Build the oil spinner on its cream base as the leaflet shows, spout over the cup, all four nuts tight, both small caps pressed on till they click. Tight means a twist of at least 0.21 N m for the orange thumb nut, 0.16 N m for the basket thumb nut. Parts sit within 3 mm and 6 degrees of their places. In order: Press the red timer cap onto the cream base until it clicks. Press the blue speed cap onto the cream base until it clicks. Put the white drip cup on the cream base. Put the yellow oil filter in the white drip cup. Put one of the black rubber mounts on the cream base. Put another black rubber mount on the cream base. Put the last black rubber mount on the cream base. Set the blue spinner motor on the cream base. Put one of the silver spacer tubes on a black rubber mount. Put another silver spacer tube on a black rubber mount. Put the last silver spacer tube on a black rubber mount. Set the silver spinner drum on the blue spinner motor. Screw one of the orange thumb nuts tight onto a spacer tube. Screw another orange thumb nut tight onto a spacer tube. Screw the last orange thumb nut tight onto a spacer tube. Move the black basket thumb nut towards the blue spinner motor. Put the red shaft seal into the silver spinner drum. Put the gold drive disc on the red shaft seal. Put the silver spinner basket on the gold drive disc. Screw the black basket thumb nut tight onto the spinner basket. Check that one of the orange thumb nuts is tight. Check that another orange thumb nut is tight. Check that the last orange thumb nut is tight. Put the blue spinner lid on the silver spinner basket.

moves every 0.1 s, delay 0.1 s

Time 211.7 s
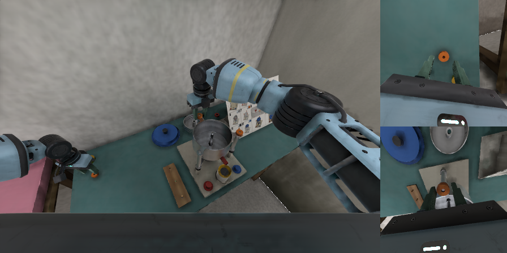C547 R512606358500600500585500553037e566550303 L382649311500600500400500505046e359550252

R500500500
R500500500500500500500
R500500500
R500500500500504500463
R500500500499523500500
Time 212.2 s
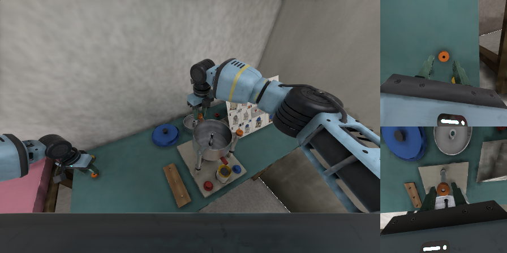C547 R512606358500600501583500556037e566550303 L383649311500600500400500505046e359550252

R500500500499543500500
R500500500500552500500e501499500
R500500500500554500500
R500500500500554500500
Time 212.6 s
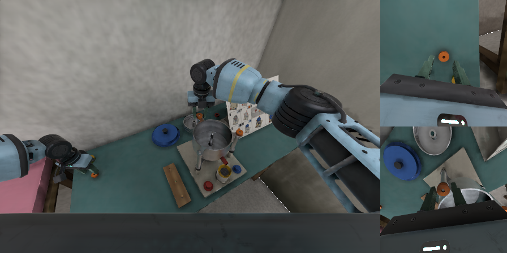C547 R512606358500600500600500495029e566550303 L383649311500600500400500505046e359550252

R501500500500554500500
R501500500499554500500e500499500
R501500500499554500500
R502500500500554500500
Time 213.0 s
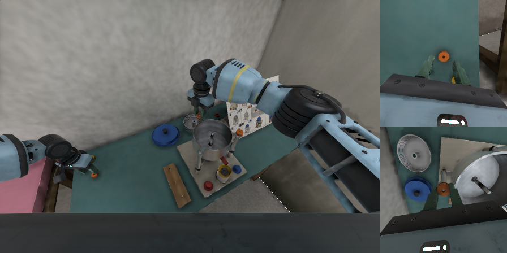C547 R512606358499600500565500424027e566551303 L383649311500600500400500505046e359550251

R502500500499554500500
R502500500499554500500e499500500
R502500500499554500500
R502500500499554500500
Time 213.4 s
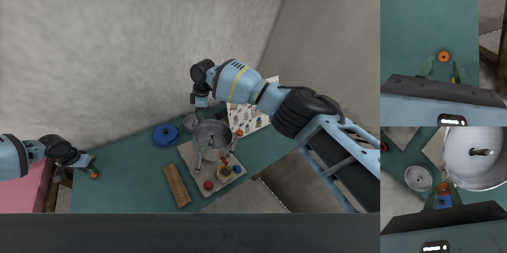C547 R512606359499600500489500401027e566551303 L383649311500600500400500505046e359550251

R502500500499555500500
R502500500499555500500e500499500
R502500499499554501500
R501500499499554501500
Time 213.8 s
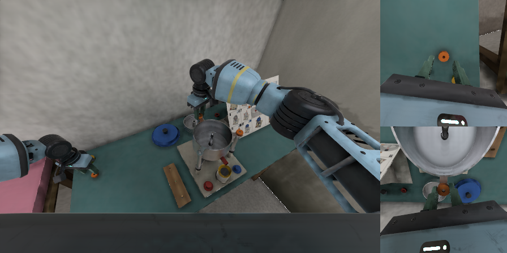C547 R512606359500600501419500441027e565552302 L383649311500600500400500505046e359550252

R501500499499554501500
R501500499499554501500e501500500
R501500499499554501500
R501500499499554501500
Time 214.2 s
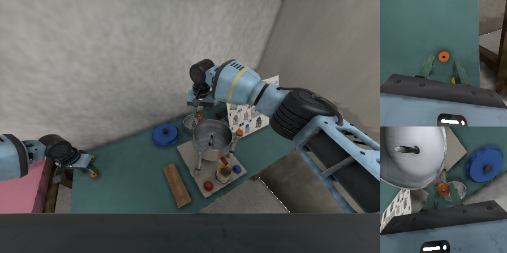C547 R512606358500600501402500519027e565552302 L383649311500600500400500505046e359550251

R501500499499554501500
R501500499500555501500
R501500499500554501500e502500499
R501500499500554501500
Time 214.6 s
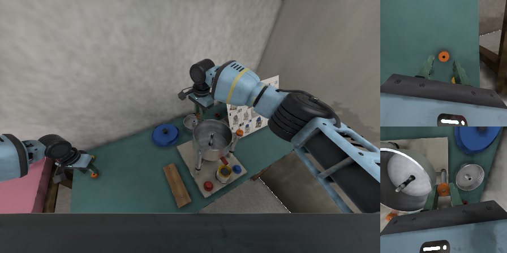C547 R512606358500600500447500585027e565554302 L383649311500600500400500505046e359550251

R500500499500554501500
R500500499500554501500
R500500499500547501515e502501500
R500500499500509500511
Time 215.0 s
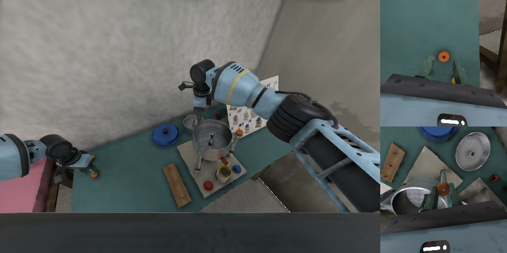C547 R512606359500600500525500597028e565555302 L383649311500600500400500505046e359550252

R500500500500468500500
R500500500500450500500
R500500501500447501500
R500500501500447501500e503496501
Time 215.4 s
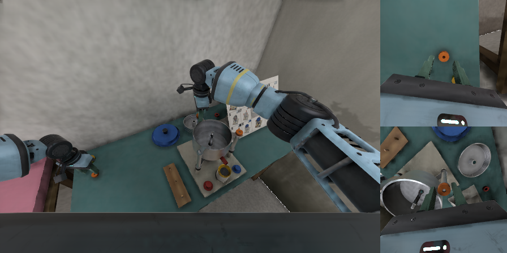C547 R512606359500600500481500598038e565555302 L383649311500600500400500505046e359550252

R500500500501447500500
R500500500501447500500
R500499500500447500500
R500501500500447500500e499497500
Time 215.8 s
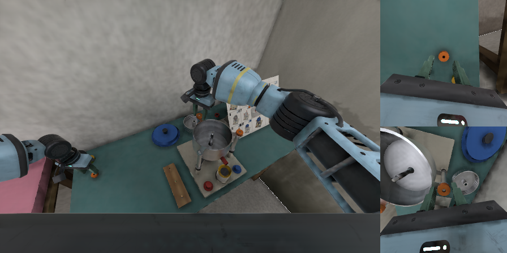C547 R512606358499600501416499554038e566553302 L382649311500600500400500505046e358550251

R500501500500447500500
R500500500500447500500
R500500499500447500500
R500499500501447500500e501496500
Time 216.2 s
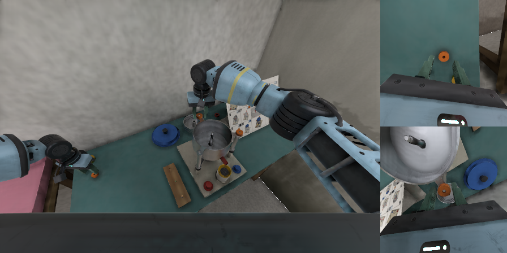C547 R512606358499600500403499476038e566553302 L383649311500600500400500505046e359550252

R501500500501447500500
R501500500500447500500
R500501500500447499500
R499499500501447500500e500496501
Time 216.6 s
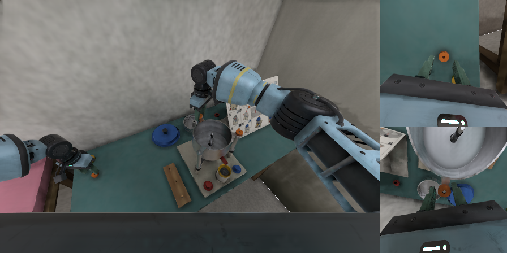C547 R512606359499600500450499413038e566553303 L383649311500600500400500505046e359550252

R499499500500447500500
R501499500500447500500
R500501500500446500500
R500501500501447500500
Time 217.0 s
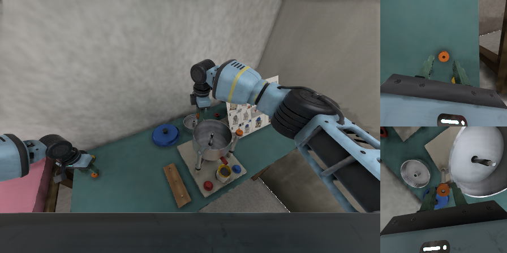C547 R512606359499600500529500404038e566552303 L383649311500600500400500505046e359550252

R499500500501447500500e501496501
R500499500500447500500
R500499500500447500500
R500500500501447500500
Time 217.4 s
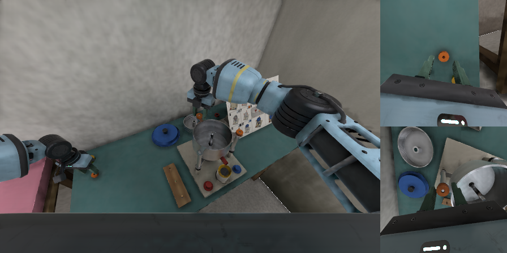C547 R512606358500600500589500455038e566551303 L382649311500600500400500505046e359550252

R500501500501454500462
R500500500500491500500e500497500
R500500500499531500500
R501500500500549500500
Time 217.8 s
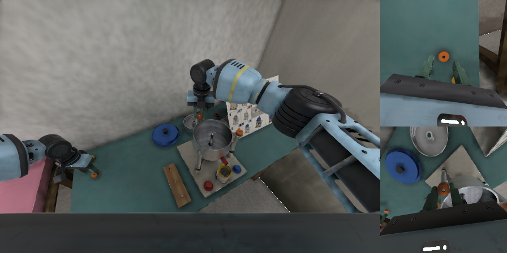C547 R512606358500600500599500488029e566551303 L383649311500600500400500505046e359550252

R501500500500552500500
R502500500499552500500e500499500
R502500500499552500500
R502500500500552500500
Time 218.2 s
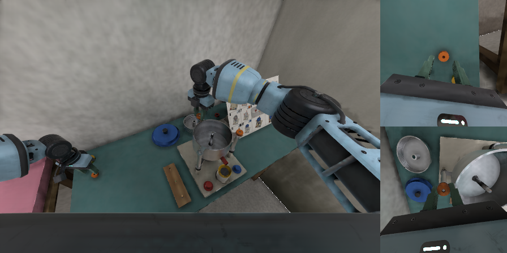C547 R512606358499600500562500422028e566551303 L383649311500600500400500505046e359550252

R502500499500552500500
R502500499499552500500e501500500
R502499499499552500500
R502500499499551499500
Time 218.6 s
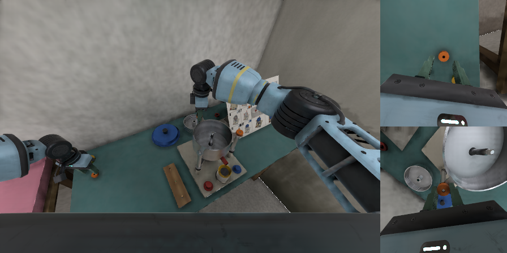C547 R512606358499600500489500401028e566552302 L383649311500600500400500505046e359550252

R502500499499551499500
R502500499499552500500e500499500
R502500499499552500500
R502500499499552500500
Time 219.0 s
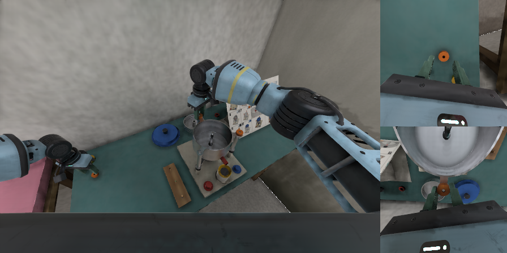C547 R512606359499600501422500437028e566552303 L383649311500600500400500505046e359550252

R502500499499552500500
R502500499499552501500
R501500498499552501500e501500500
R501499499499552501500
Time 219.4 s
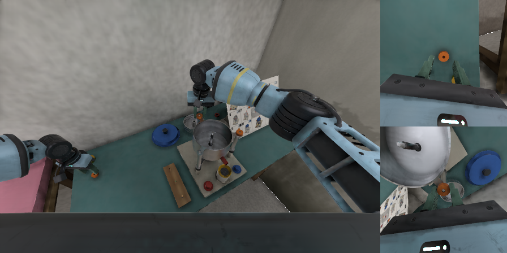C547 R512606359500600501401499510028e566553302 L383649311500600500400500505046e359550252

R501499499499552500500
R501499499499552500500
R501500499499552500500e502501500
R501500499500552500500
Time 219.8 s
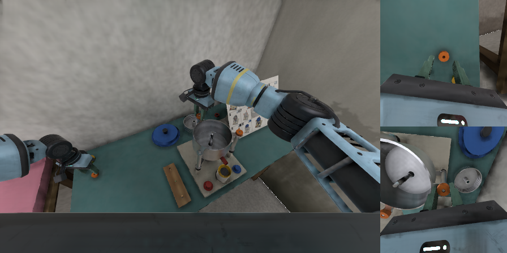C547 R512606359500600500437500578028e565554302 L383649311500600500400500505046e359550252

R501500499500551500500
R501499499500551500500
R501499500500548500500e500500499
R501499500500530500500
